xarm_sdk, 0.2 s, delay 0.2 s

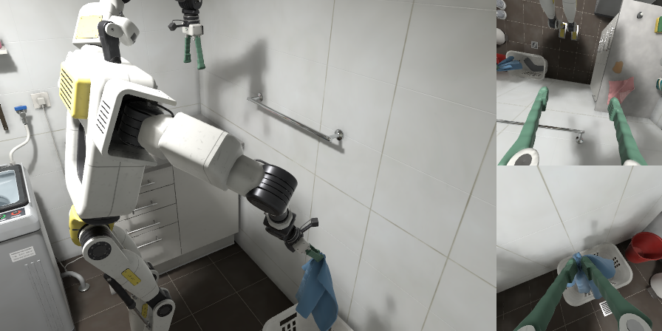R 573 -474 825, 65 -16 -74, -24 -97 0, 9. L 449 248 1413, 0 0 -100, 0 100 0, 124. Camera -217 -1198 1776, 48 73 -48, 84 -54 1
right.set_servo_cartesian([572.9, -473.8, 825.1, -179.7, -41.9, -14.2])
right.set_gripper_position(64)
left.set_servo_cartesian([449.3, 247.6, 1412.6, 179.9, 0.1, 180.0])
left.set_gripper_position(850)

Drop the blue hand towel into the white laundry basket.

right.set_servo_cartesian([579.6, -506.0, 735.0, -179.6, -40.1, -16.8])
right.set_gripper_position(36)
left.set_servo_cartesian([449.0, 247.5, 1412.6, 180.0, 0.0, 180.0])
